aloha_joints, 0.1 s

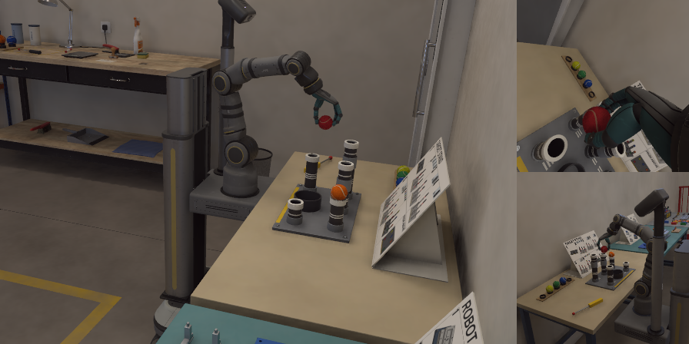R joints 7 -21 -14 97 17 73 -38, 370 -73 267, 1 0 -100, 96 27 1, 42, tips 13 10 104, 18 65 106, 3 64 105. Torso joints 355. Base. Camera 585 -1716 701, -24 90 -36, 96 28 5
[0.125, -0.361, -0.252, 1.698, 0.301, 1.270, -0.666, 0.52, 0.013, 0.010, 0.104, 0.018, 0.065, 0.106, 0.003, 0.064, 0.105, 0.355, 0.000, 0.000, 0.000]

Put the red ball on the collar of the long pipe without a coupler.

[0.124, -0.475, -0.293, 1.920, 0.305, 1.202, -0.785, 0.33, 0.014, 0.028, 0.101, 0.018, 0.052, 0.103, 0.003, 0.058, 0.104, 0.355, 0.000, 0.000, 0.000]
